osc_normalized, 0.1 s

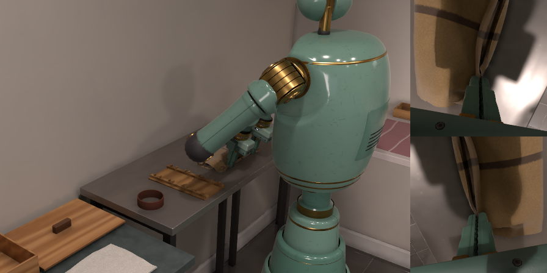R 312 -77 884, 26 0 -97, 97 -1 26, 2. L 315 64 882, 26 0 -97, -97 1 -26, 2. Base. Camera -624 1520 1728, 54 -74 -40, -80 -60 3

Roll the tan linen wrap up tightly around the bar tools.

[0.000, 0.000, 0.000, 0.000, 0.000, 0.000, 1.00, 0.000, 0.000, 0.000, 0.000, 0.000, 0.000, 0.96, 0.000, 0.000, 0.000]
